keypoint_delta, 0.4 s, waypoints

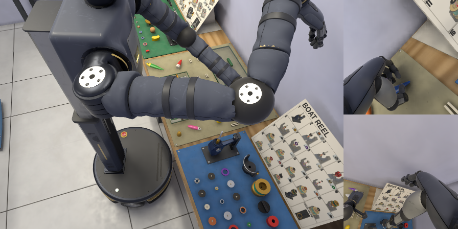R 370 459 553, 0 100 0, 100 0 -1, 96, tips 15 -12 123, 21 106 124, 4 106 125, -13 107 122, -28 104 102. L 424 979 638, 4 100 0, -100 4 -5, 8, tips 18 -31 106, 18 -63 107, 6 -43 74, -10 -40 66, -21 -39 60. Base. Camera 1764, 2 85 53, 100 -3 0

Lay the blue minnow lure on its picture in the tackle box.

R500500500 L499522499505500501496501501t500500500i500501500m500500500r500500500l500500500 B500500500
